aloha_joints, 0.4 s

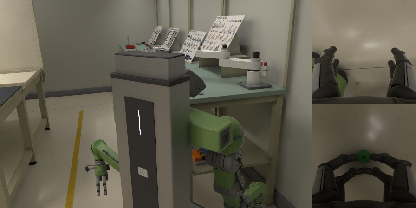R joints -1 18 2 57 152 92 59, 516 -188 10, 0 0 -100, -7 100 0, 24, tips 19 -20 131, 18 20 131, -18 6 130, -18 -6 130. L joints 100 -27 65 78 111 159 -123, 21 538 259, 0 0 -100, 68 73 0, 126, tips 18 74 147, 18 -74 147, -18 -74 147, -18 74 147. Torso joints 81. Base. Camera -809 -637 1196, 71 63 -30, 65 -76 -4
[1.745, -0.463, 1.131, 1.365, 1.932, 2.772, -2.140, 1.00, 0.018, 0.074, 0.147, 0.018, -0.074, 0.147, -0.018, -0.074, 0.147, -0.018, 0.074, 0.147, -0.023, 0.320, 0.040, 0.992, 2.661, 1.614, 1.037, 0.19, 0.019, -0.020, 0.131, 0.018, 0.020, 0.131, -0.018, 0.006, 0.130, -0.018, -0.006, 0.130, 0.081, 0.000, 0.000, 0.000]

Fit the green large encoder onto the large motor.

[1.744, -0.463, 1.131, 1.365, 1.932, 2.772, -2.140, 1.00, 0.018, 0.074, 0.147, 0.018, -0.074, 0.147, -0.018, -0.074, 0.147, -0.018, 0.074, 0.147, -0.023, 0.295, 0.068, 1.034, 2.635, 1.674, 1.012, 0.07, 0.019, -0.013, 0.128, 0.018, 0.010, 0.127, -0.018, -0.002, 0.126, -0.018, 0.002, 0.126, 0.081, 0.000, 0.000, 0.000]
